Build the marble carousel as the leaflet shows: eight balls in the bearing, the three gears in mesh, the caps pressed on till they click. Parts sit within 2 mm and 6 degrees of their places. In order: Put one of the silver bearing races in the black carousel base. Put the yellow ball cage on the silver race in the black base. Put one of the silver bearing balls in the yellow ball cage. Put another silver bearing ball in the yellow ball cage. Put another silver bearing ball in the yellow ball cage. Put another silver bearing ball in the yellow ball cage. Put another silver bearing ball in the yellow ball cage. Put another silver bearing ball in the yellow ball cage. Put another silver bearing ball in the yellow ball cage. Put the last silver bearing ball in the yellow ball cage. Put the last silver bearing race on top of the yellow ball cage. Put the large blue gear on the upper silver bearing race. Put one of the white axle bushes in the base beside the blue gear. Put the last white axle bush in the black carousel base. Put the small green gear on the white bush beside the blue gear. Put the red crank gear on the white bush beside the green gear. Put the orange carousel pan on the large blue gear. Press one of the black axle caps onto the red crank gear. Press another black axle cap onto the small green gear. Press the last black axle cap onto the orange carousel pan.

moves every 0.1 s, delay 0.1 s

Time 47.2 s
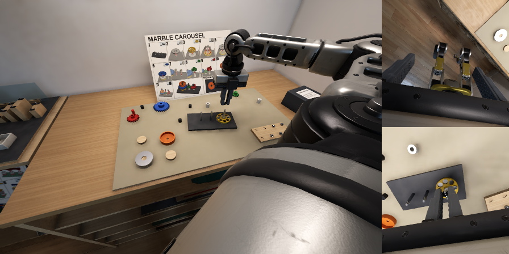C546 R536587367500600500600500507011e592531322 L429533255500600500570500571110e393499197 E454546

R500515499
R499523500
R500528500
R500524500
R500515500
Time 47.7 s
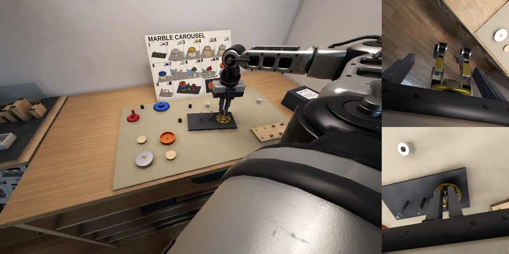C546 R536598366500600500600500507011e592531323 L429533255500600500570500571110e393499197 E454546

R500506500
hold
hold
R500500500500500500514
R500500500500500500507
hold
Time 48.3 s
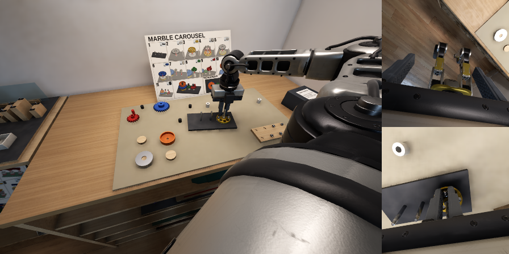C546 R535601366500600500600500507019e591531323 L429533255500600500570500571110e393499197 E454546

hold
R500494500
R500483500
R501473499
R503467498
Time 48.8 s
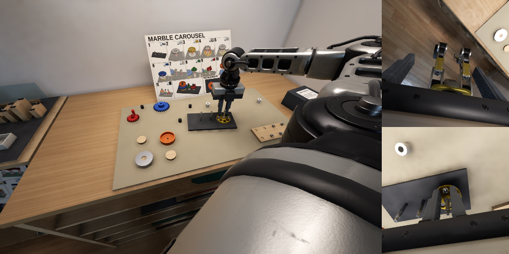C546 R535597366500600500600500507018e592531323 L429533255500600500570500571110e393499197 E454546

R511472493
R524486484e519503478 Le500500500
R535498476
R541504472
R544507470500500500503
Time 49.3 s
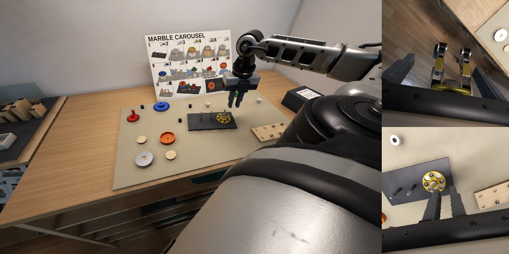C546 R548586358500600500600500507018e603531307 L429533255500600500570500571110e393499197 E454546

R544509470e522500451
R544510471e518502451
R543511471e513500450
R538510474499500500503e508498457
R529508480e504499468
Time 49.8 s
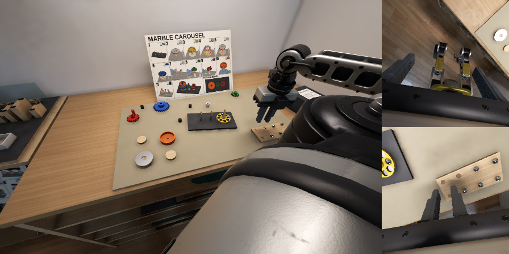C546 R572592342500600500600500507024e612531280 L429533255500600500570500571110e393499197 E454546

R517505489e502500481
R507502495
R502500499
hold
hold
R500510499
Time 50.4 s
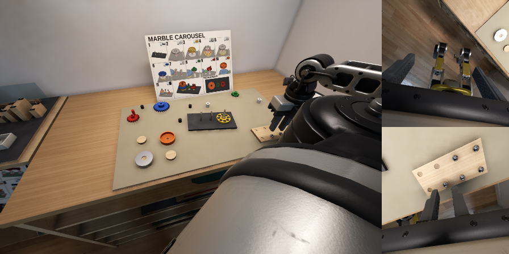C546 R578593337500600500600500507024e613531274 L429533255500600500570500571110e393499197 E454546

R500521498
R500523499
R500518500
R500510500
hold
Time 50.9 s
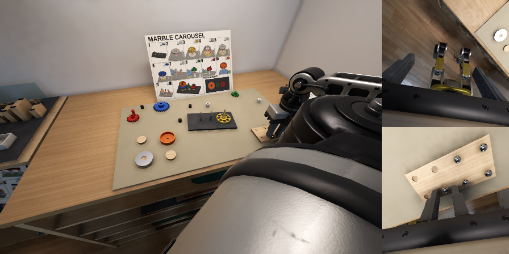C546 R578602337500600500600500507024e612531276 L429533255500600500570500571110e393499197 E454546

hold
R500500500500500500476
hold
hold
hold
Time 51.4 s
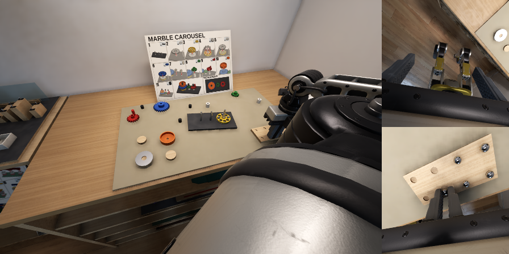C546 R578603337500600500600500507011e612531276 L429533255500600500570500571110e393499197 E454546

R500498500e500502499
R500490500e500502498
R498480501e501498498
R488474505e500498508
R477474510
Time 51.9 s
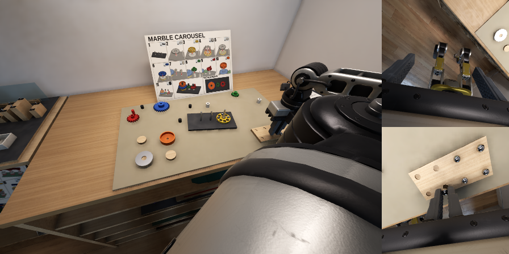C546 R577597337500600500600500507011e612531275 L429533255500600500570500571110e393499197 E454546

R465480515
R457488518
R454492520e487502549
R453493521e483504550
R453494521501500500500e479502549
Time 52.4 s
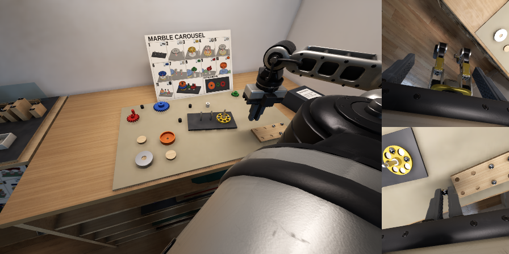C546 R556588346500600499600500507011e609531294 L429533255500600500570500571110e393499197 E454546

R455495520e476500545
R464497516
R475499511
R487500505
hold
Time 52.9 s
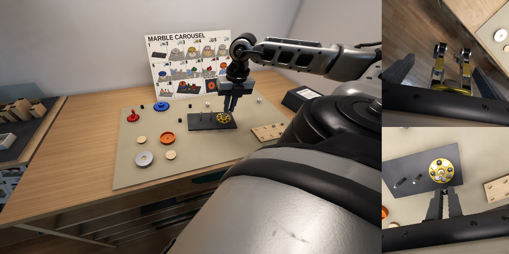C546 R536587355500600500600500507011e598531316 L429533255500600500570500571110e393499197 E454546

hold
hold
R501508500
R501517501
R501524501
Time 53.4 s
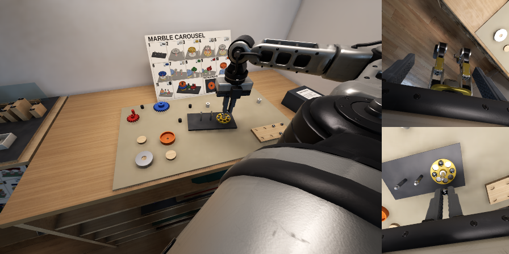C546 R536589355500600500600500507011e597531317 L429533255500600500570500571110e393499197 E454546

R500528500
R500523499
R500515500
R500507500
hold
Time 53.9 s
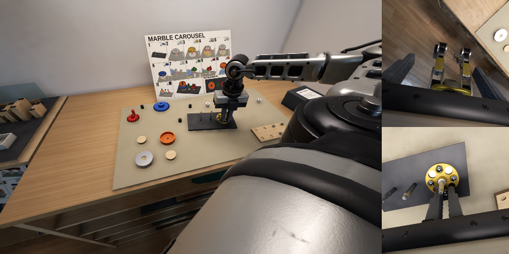C546 R536600355500600500600500507011e596531318 L429533255500600500570500571110e393499197 E454546

hold
R500500500500500500514
R500500500500500500507
hold
hold
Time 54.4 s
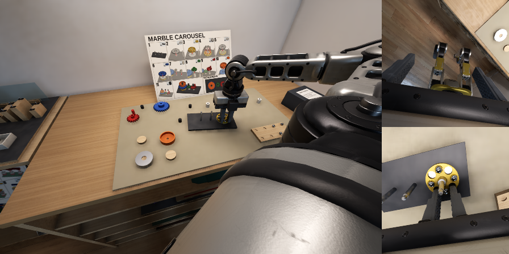C546 R536600355500600500600500507018e596531318 L429533255500600500570500571110e393499197 E454546

R500494500
R500483500
R501473500
R502467500
R511472499500496500500e507502492
